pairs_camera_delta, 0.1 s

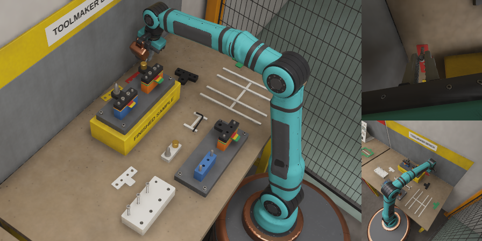R -137 -265 1811, -22 56 80, 81 56 -18, 12. Camera 1292, 7 -65 -76

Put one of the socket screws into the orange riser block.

position x=+3 y=-3 z=+4 rotation rx=+0.0 ry=+0.1 rz=+0.0 grip=-12
